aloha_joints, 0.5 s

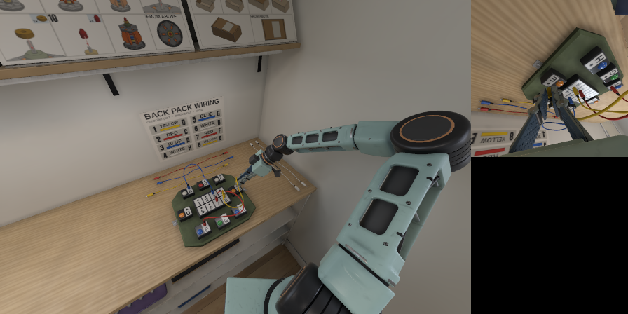R joints 49 56 61 111 -19 36 -74, 493 135 90, 2 58 -81, -100 6 1, 11. Torso joints 381. Head 2 42. Camera 4 138 684, 74 3 -67, 4 -100 0
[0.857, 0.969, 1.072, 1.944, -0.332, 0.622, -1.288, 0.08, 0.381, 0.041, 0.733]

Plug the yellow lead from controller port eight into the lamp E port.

[0.850, 0.994, 1.055, 1.937, -0.339, 0.615, -1.296, 0.00, 0.381, 0.041, 0.731]
